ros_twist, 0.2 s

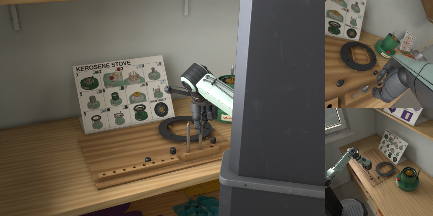R 357 241 133, 0 0 -100, 98 -20 0, 13, tips 20 33 148, 21 79 150, 8 52 89, -14 48 80. Base. Camera -787 89 721, 88 23 -41, 24 -97 -2

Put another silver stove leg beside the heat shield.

twist: {linear: {x: 0.000, y: 0.000, z: 0.000}, angular: {x: 0.00, y: 0.00, z: 0.00}}
gripper: {position: 0.006}
thumb: {thumb_x: 0.000, thumb_y: 0.020, thumb_z: 0.000}
index: {index_x: 0.000, index_y: -0.020, index_z: 0.000}
middle: {middle_x: 0.000, middle_y: 0.000, middle_z: 0.000}
ring: {ring_x: 0.000, ring_y: 0.000, ring_z: 0.000}
cmd_vel: {linear: {x: 0.000, y: 0.000}, angular: {z: 0.00}}
